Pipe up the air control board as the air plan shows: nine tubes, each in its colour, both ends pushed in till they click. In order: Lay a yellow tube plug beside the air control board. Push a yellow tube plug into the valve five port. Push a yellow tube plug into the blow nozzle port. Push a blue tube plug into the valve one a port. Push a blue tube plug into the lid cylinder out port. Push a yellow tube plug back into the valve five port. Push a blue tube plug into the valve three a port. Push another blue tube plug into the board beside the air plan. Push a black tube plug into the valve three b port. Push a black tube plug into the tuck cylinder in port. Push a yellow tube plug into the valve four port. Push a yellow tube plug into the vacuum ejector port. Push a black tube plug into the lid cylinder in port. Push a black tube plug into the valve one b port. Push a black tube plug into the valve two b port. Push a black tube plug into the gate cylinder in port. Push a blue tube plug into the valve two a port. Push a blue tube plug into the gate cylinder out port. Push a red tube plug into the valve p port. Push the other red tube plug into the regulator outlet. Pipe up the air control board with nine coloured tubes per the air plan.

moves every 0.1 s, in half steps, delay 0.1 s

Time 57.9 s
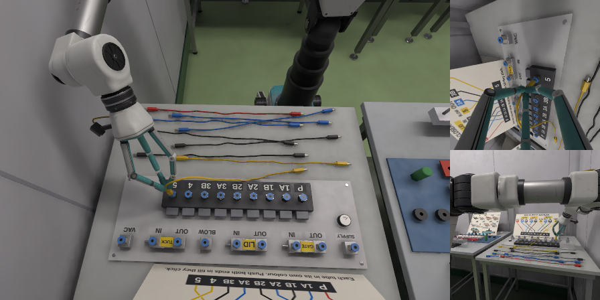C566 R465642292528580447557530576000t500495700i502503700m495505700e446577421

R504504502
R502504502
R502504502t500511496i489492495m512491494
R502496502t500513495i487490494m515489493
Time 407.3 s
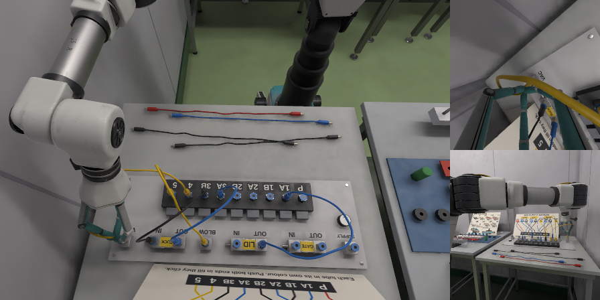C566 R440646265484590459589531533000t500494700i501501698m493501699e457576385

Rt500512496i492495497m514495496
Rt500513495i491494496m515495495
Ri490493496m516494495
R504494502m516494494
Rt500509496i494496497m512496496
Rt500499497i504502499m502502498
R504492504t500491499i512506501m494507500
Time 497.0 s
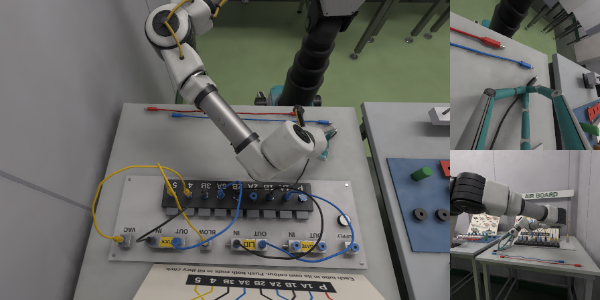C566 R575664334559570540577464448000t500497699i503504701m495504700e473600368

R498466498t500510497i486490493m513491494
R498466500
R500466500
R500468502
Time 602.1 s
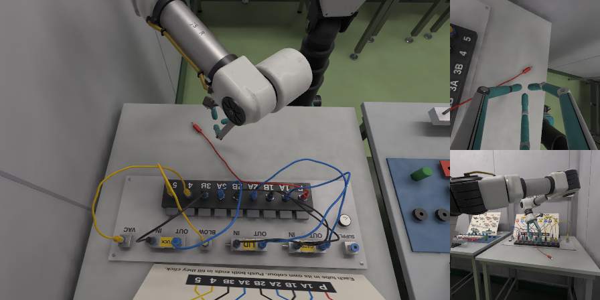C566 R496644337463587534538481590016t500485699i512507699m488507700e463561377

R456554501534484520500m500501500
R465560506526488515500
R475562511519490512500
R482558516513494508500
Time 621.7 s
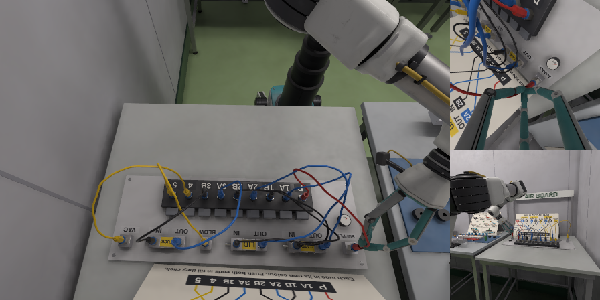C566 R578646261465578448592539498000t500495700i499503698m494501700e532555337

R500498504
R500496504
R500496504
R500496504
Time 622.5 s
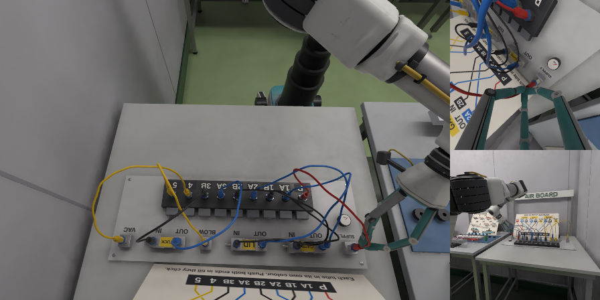C566 R578645262465579449592539499000t500496700i499503698m494502700e531555337

R502492502
R502488502m515493494
R502488502
R502488502t500515494i489489494m517491492
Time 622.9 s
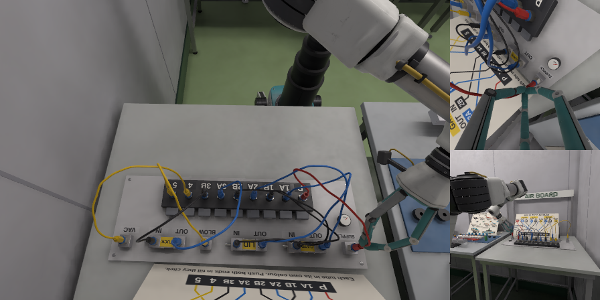C566 R578644262465579449592539499000t500496700i500505699m494503701e531554337

R502496502t500517493i485487492m520488490
Rt500518492i484486491m522487489
Rt500518493
hold
hold
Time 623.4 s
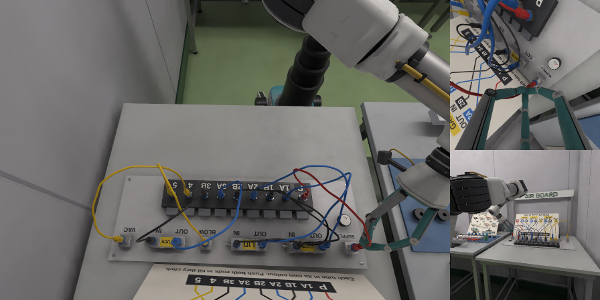C566 R577644261465579449592539498000t500497700i500505699m494504701e531554337

hold
Rt500517493
Rt500513494i489488493m517489491
Rt500501497i500495497m505496495
Rt500490499i511501500m494503498
R504496504t500487500i514503501m492504499
Rt500487501i511504502m491505501
Rt500495501m495502501
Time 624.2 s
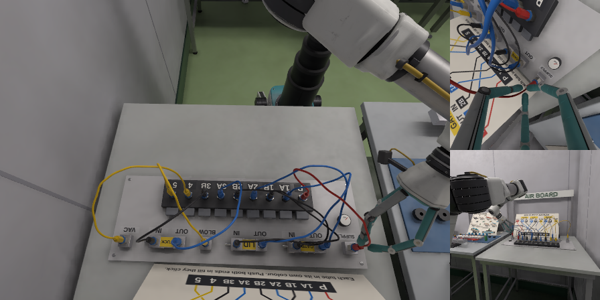C566 R578644262465579449592539498015t500485699i512507699m488507699e531554337

Rm499501500
Rt500502500
Rm501500500
R503498506
R511490513
R517482524
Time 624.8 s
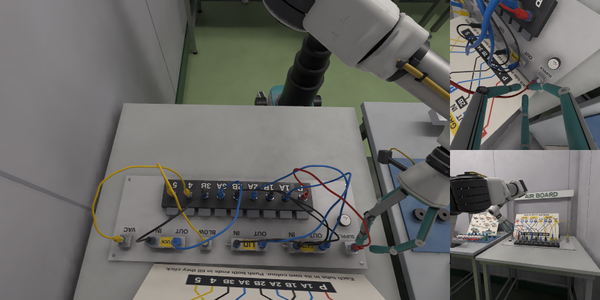C566 R578644262465579449592539498020t500484700i514508700m486508699e531554337

R526468539
R532458552
R537446567500498498500
R539436577502496498500
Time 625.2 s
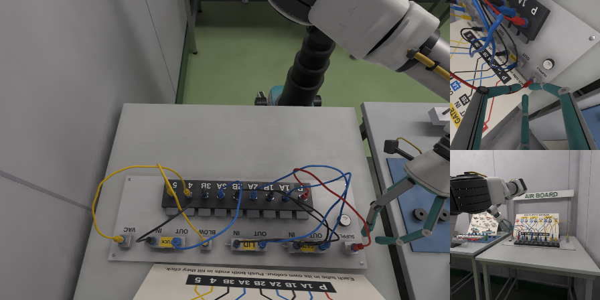C566 R581640267466579449592539499019t500484700i514508700m486508699e532551338

R539428583502494498500
R535426585504492498500
R526438586504490498500
R518452585504490496500e480462518
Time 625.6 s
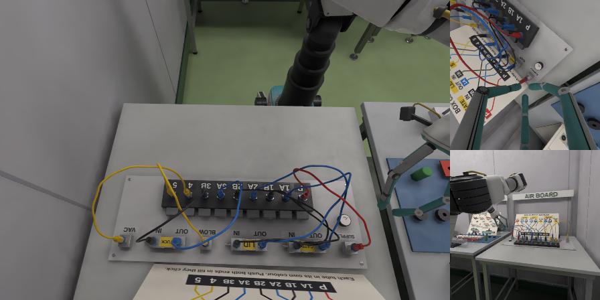C566 R587629280468580449592538502019t500484700i514508700m486508699e531544340

R510472568
R505484541502496498500
hold
hold
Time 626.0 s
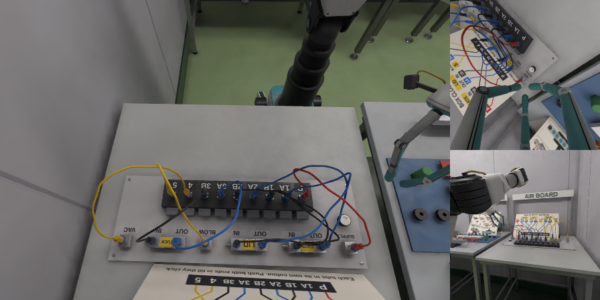C566 R590623292472581448593536507019t500484700i514508700m486508699e528538343

hold
R488500535502494498500
R474500569504488496500
R455502597507484495500
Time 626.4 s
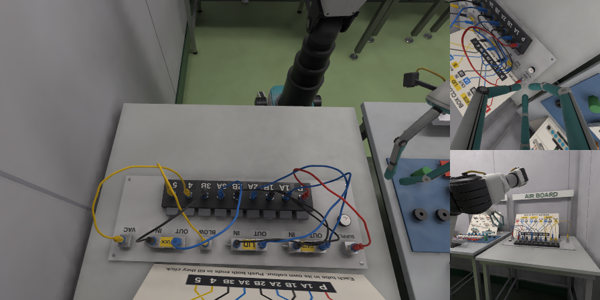C566 R589623293473581449593536508019t500484700i514508700m486508699e527538343

R443502606507482493500
R434506599507482493500e395496538
R426508586507482495500
R420510567509482495500
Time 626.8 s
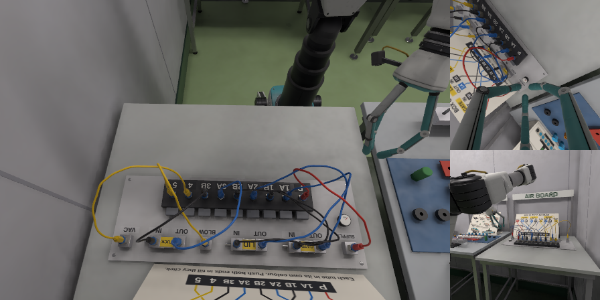C566 R579625310482584449593532520019t500484700i514508700m486508699e507537350

R416514547509480495500
R408520530509480493500
R399530519509478493500e353550588
R394538512509478493500e353560602
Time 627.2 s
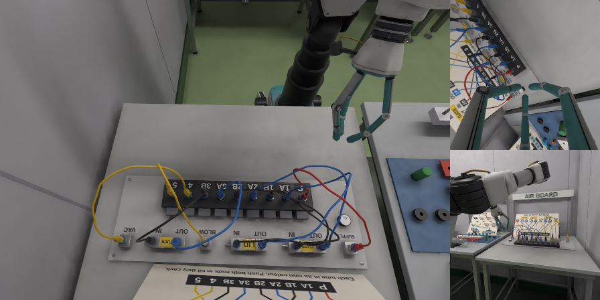C566 R567627317490586451591528531019t500484700i514508700m486508699e491540357

R393544506509478493500e366568611
R403548501509480493500
R417546488507482495500
R435540470504488496500
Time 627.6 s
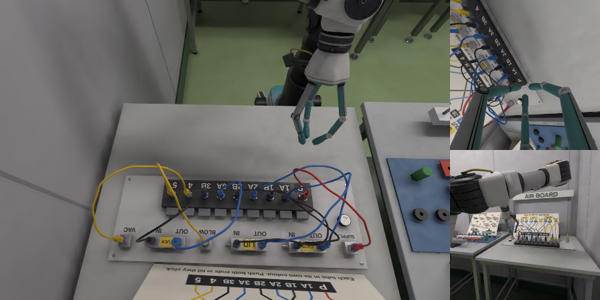C566 R550634319500589455588522543019t500484700i514508700m486508699e468550374

R453534452502492498500
R470526448
R481516454
R491508473500498500500
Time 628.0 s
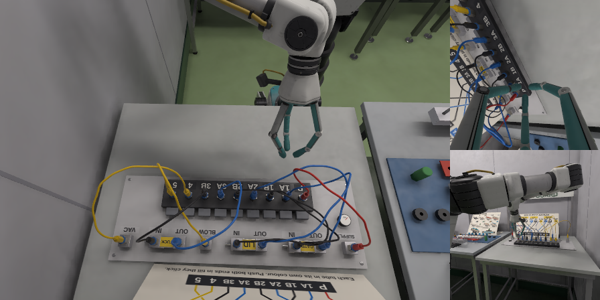C566 R540641312504590457585519549019t500484700i514508700m486508699e461558381

R497500488
hold
hold
hold
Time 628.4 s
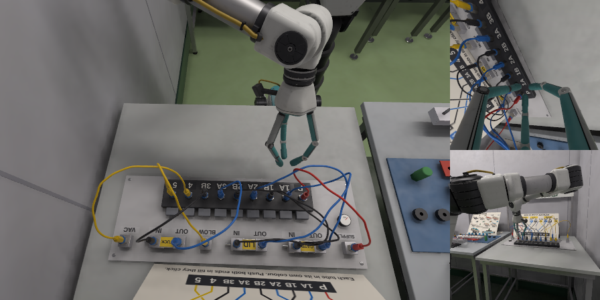C566 R539642308505590457585519550019t500484700i514508700m486508699e461559381

R502498500
R502500496
R503500492e502496498
R503500488
R503500488
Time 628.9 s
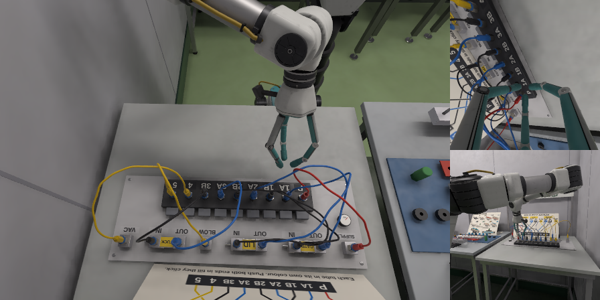C566 R539643307505590457585519550019t500484700i514508700m486508699e462558380

R503502488
R503502488
R504502486
R504500486
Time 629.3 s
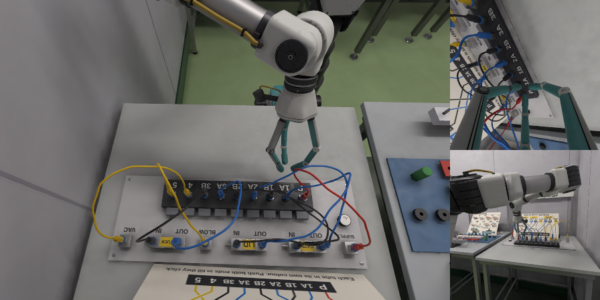C566 R539643305505590457585519550019t500484700i514508700m486508699e463558379

R504500486
R504500486
R503500488
R503500488
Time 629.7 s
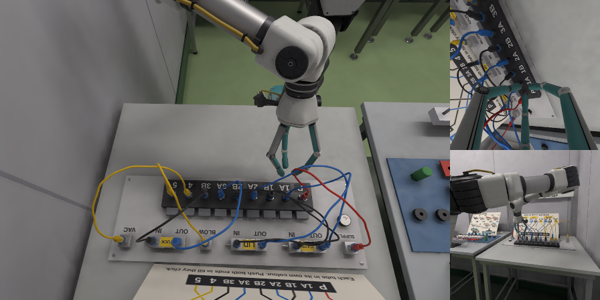C566 R540644302505590457585519550019t500484700i514508700m486508699e464558377

R503498488
R504498486
R504498486
R503500488
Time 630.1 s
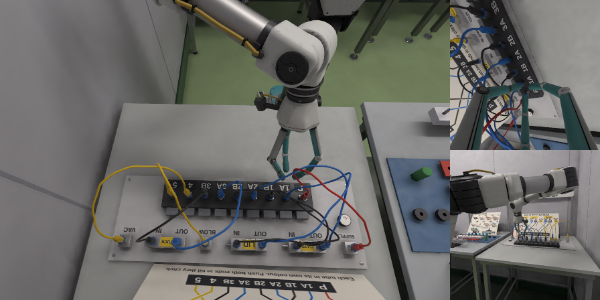C566 R540644300505590457585519550019t500484700i514508700m486508699e465558376

R503500488
R503500488
R504498486
R503498488
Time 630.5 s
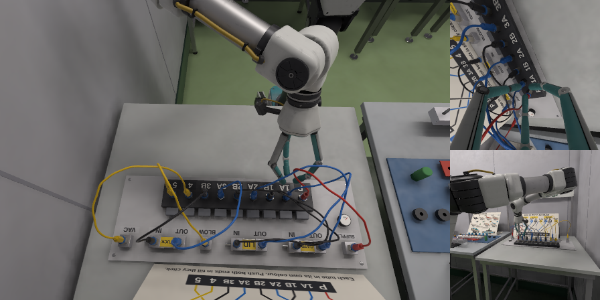C566 R540644297505590457585519550019t500484700i514508700m486508699e466558375

R503498488
R503498488
R502498486
R502496486
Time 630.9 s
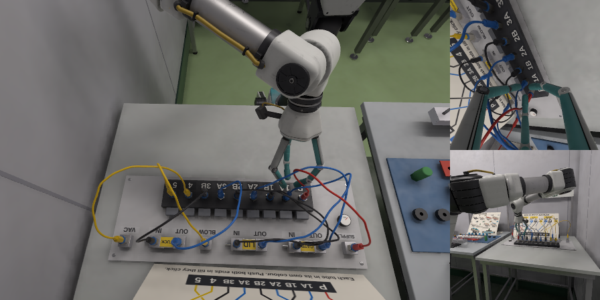C566 R540644295505590457585519550019t500484700i514508700m486508699e466558374

R501496488
R503496488
R503498488e504494496
R503498488e505498494
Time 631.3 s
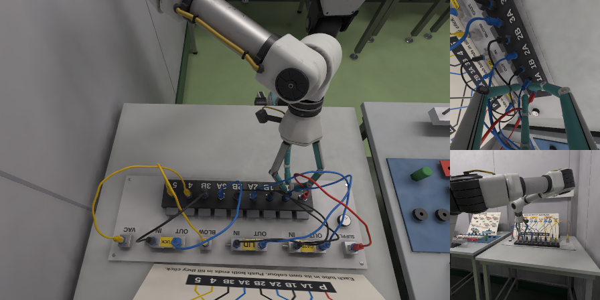C566 R540644293505590457585519550019t500484700i514508700m486508699e467558373

R504498486e505500494
R503496488m499500500e502502496
R503498490
hold
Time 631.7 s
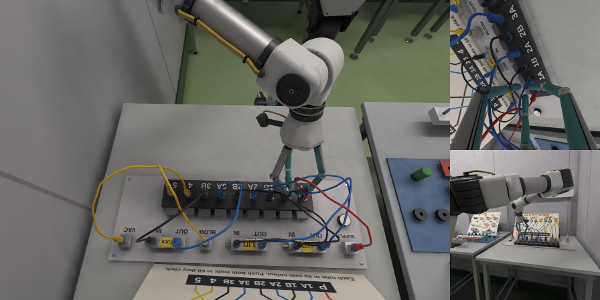C566 R541644290505590457585519550019t500484700i514508700m487509699e469557371

Rm498499501
hold
hold
Rm498498500
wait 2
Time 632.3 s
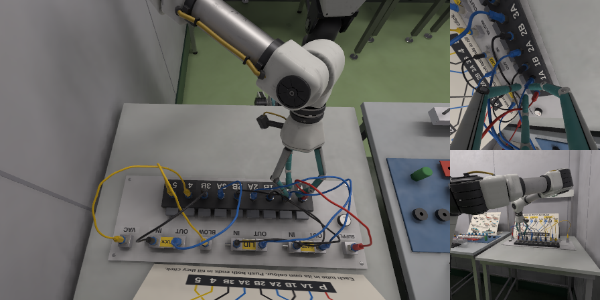C566 R541644290505590457585519550019t500484700i514508700m486509700e469557371

R500496500t500505500i496497500m504496500
R500494500m504497500
Rt500505500i495497500m504497500
R500494502t500505500i495498500m505496500
Rt500505500i495498500
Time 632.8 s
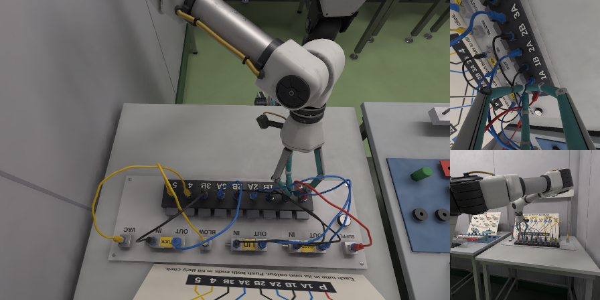C566 R540644289505590457585519550007t500491700i508505700m492506700e469557371

Rt500505500i495497500m505496500
Rt500505500i495497500m505495500
Rt500506499i494496499m506495499
Rt500507499i493496498m507494498
Rt500506498i493496497m507494497
Rt500512495i485491493m515489493
Rt500518492i477487489m522485488
R502500502t500522490i472484486m527482485
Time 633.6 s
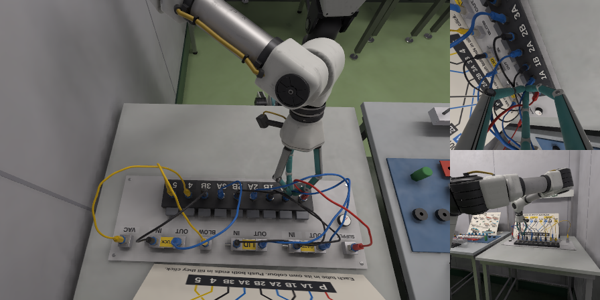C566 R540644290505590457585519550000t500494700i506504701m496505701e469557371

R502502502t500522490i472483485m526482485
R502504504t500522490
R502504504m525483486
R502506504
hold
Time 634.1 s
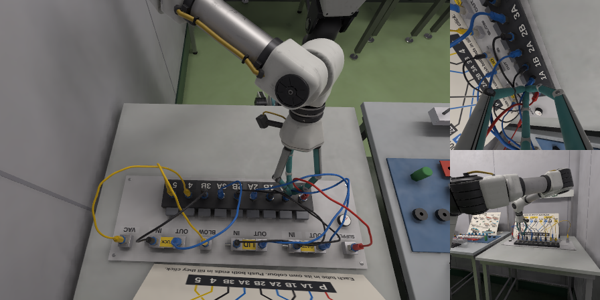C566 R540644290505590457585519550000t500495700i505504700m498504700e468557371

R502508502
R502510502
R502512502
hold
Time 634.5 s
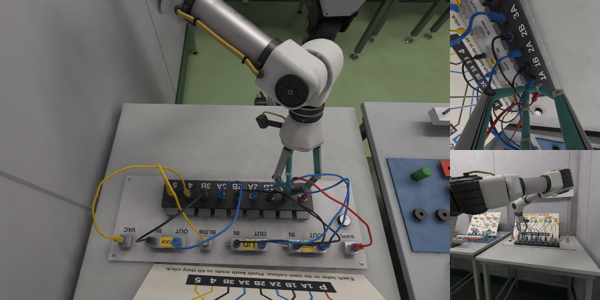C566 R540644290505590457585519550000t500495700i505504700m498504700e468558371

R502512502
R502514502
R502514502
R500514502
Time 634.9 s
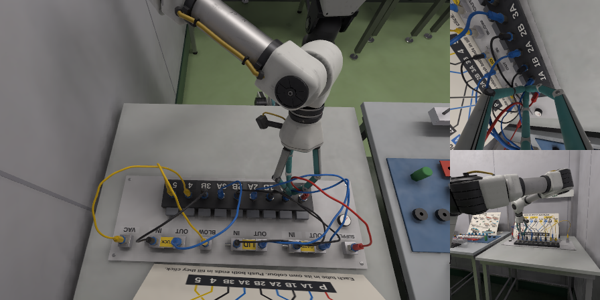C566 R540645290505590457585519550000t500494700i505503700m498504700e469558371

R500516502
R500516502
R500518502
R500520502
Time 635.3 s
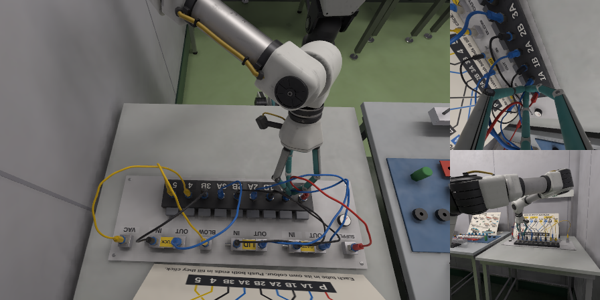C566 R540645290505590456585519550000t500494700i505503700m498504700e468558371

R500522502t500519493i477486489m520486490
R500522502t500513496i484490494m513490494
R500522502t500510497i488493495m509492496
R500500500502500500500
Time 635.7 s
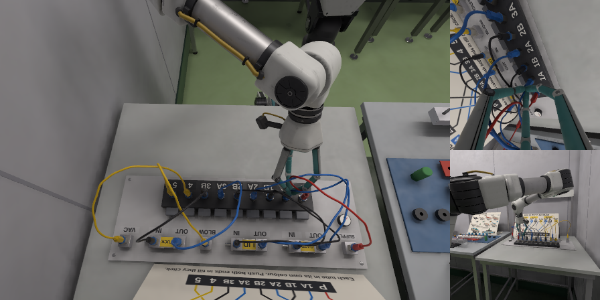C566 R541646290505590456585519550000t500494700i505503700m498503700e468558371

hold
Rt500511497
Rt500512496i486492494m511491494
Rt500513496i485491494m513490494
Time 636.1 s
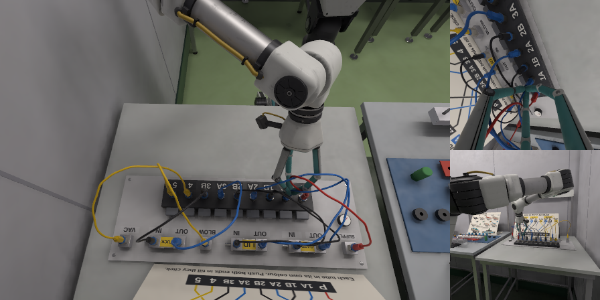C566 R540645290505590457585519550000t500494700i505504700m498504700e468558371

Rt500514495i483490493m514489493
Rt500515494i482489492m515489492
R500502502t500516494i481488491m517488491
R500500500t500517494i479488491m518487491
R502498500t500518493i478487490m519486490
R502498500t500519493i477486489m520486489
R502496502t500520492i475485488m522485488
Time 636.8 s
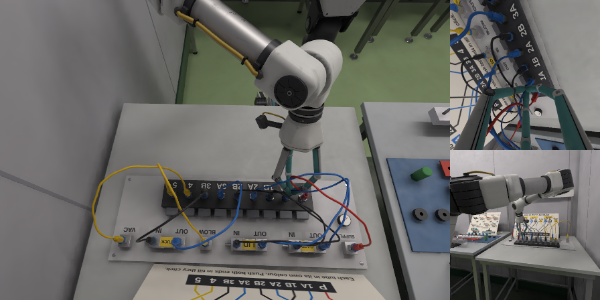C566 R540645290505590457585519550000t500494700i505504700m498504700e468558371

R502494502t500521491i474485487m523484487
R502494502t500522491i473484486m524483487
R502492500
R502490500
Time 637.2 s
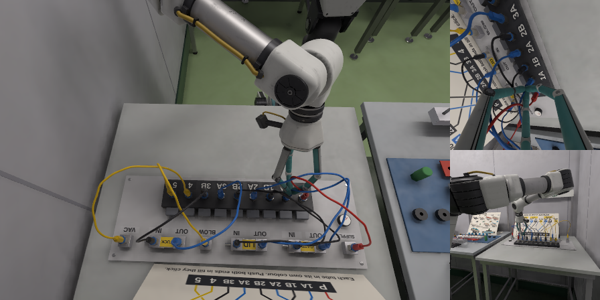C566 R540644290505590457585519550000t500494700i505503700m498504700e468558371

R502490500
Rm524483486
Rt500522491
R502496502
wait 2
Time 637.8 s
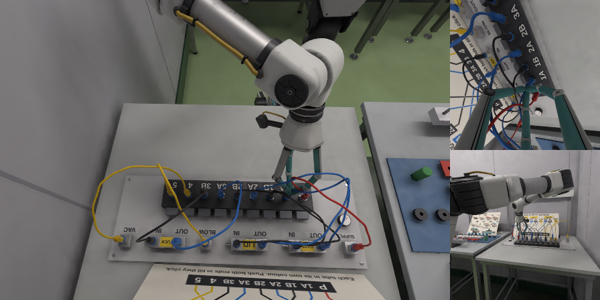C566 R540644290505590457585519550000t500495700i505504700m498504700e468558372

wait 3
Rm523483487
Rt500513494i483489491m514489491
Rt500499498i498498497m498498497
Rt500490500i508504500m489503500
Rt500489500i509505500m487504500
R502496504t500490501i509505501m488503501
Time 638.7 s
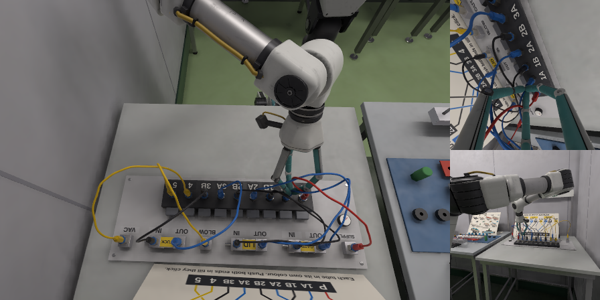C566 R540644290505590457585519550009t500488699i509505699m492507699e468558372

Rt500497500i503502500m492502500
Rm494500501
Rt500501500
R501496506
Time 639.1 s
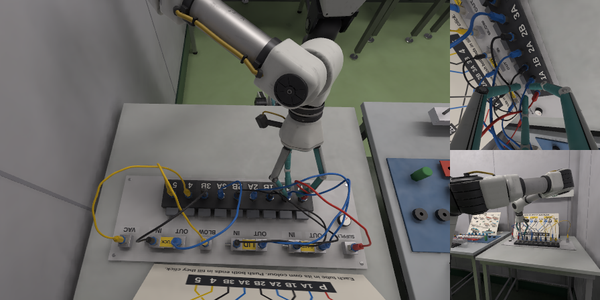C566 R540644290505590457585519550022t500483699i515509700m484510699e468558372

R501496508m499499500
R503496512m500498500
R502496514
R502496516m501498500
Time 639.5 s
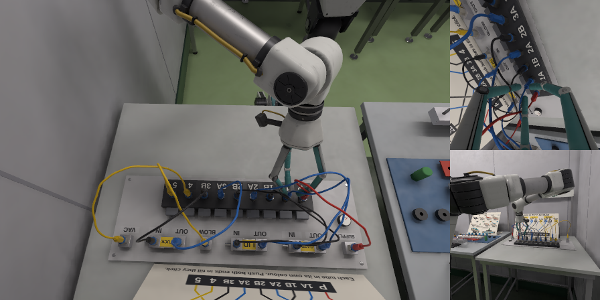C566 R540644291505590457585519550022t500484699i515509700m483509700e468558372

R502494516m501499500
R502494516m501499500
R502494516m501500500
R502496516m501500500
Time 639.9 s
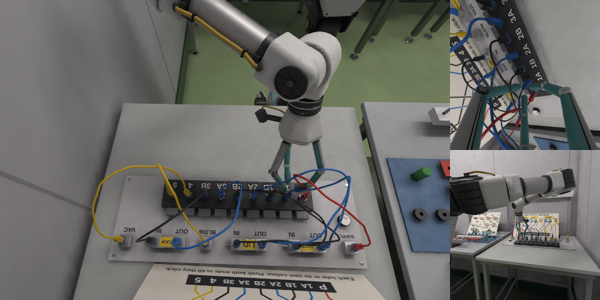C566 R540643293505590457585519550021t500484699i515509700m484508700e467558373

R502496518m501501500
R502496518
R500494518
R500494516
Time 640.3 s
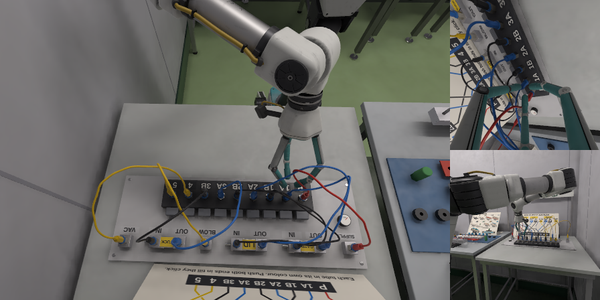C566 R540643296505590457585519550021t500484699i515509700m485508700e466558375

R500494516
R502496516
R502496516
R502494516
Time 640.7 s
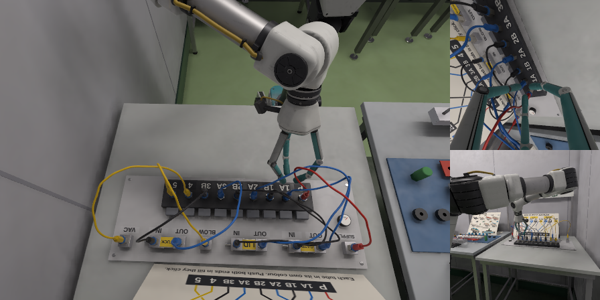C566 R540643298505590457585519550021t500484699i515509700m485508700e465558376

R502494516
R502494518
R502496518
R500496518
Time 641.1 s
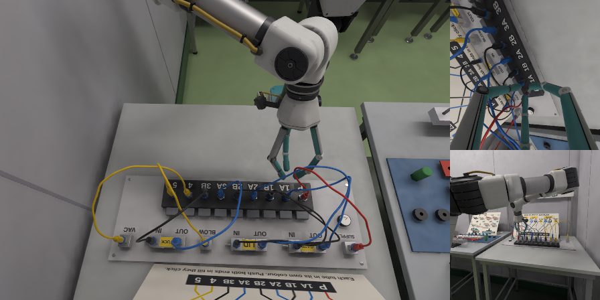C566 R540642301505590457585519550021t500484699i515509700m485508700e464559378

R500496516
R500496516
R502496516
R502496516
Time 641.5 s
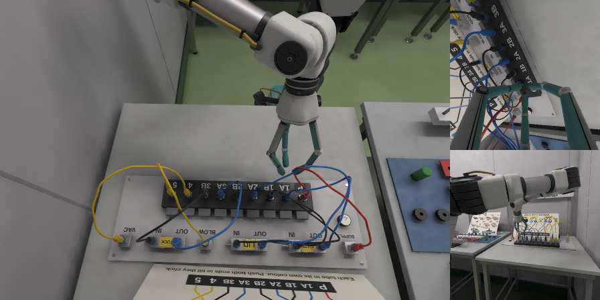C566 R539642303505590457585519550021t500484699i515509700m485508700e463559379

R502494516
R502494516e492496513
R502494516
R502496516
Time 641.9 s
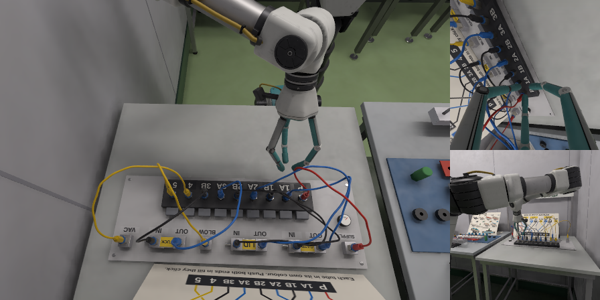C566 R539641306505590457585519550021t500484699i515509700m485508700e462558380

R502496516
R500496518
R500496518
R502494516
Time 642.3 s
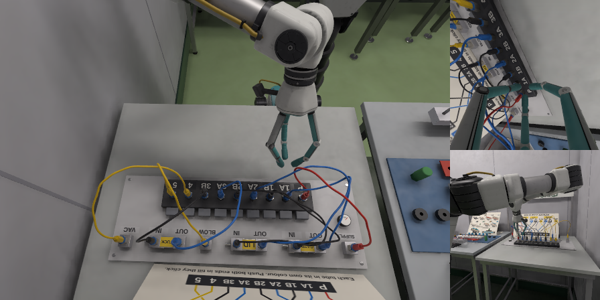C566 R539641308505590457585519550021t500484699i515509700m485508700e461558381

R502496516
R502496514
hold
hold
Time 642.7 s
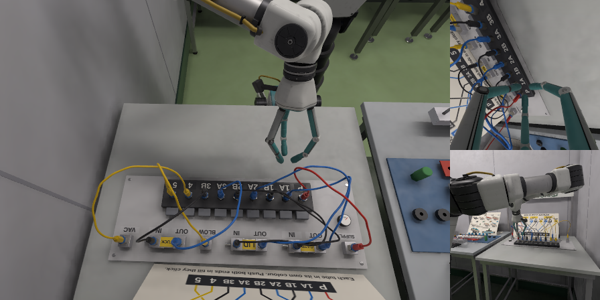C566 R539641311505590457585519550021t500484699i515509700m485508700e460559383

hold
R496482504502502500500
R489464507
R483442508502504500500
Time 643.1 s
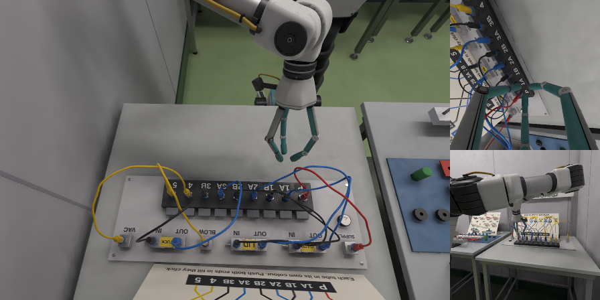C566 R538639311505590458585518549021t500484699i515509700m485508700e460558384

R479426510504506500500
R473418507504508500500e488484531
R470414503506510501500
R469412488506510501500
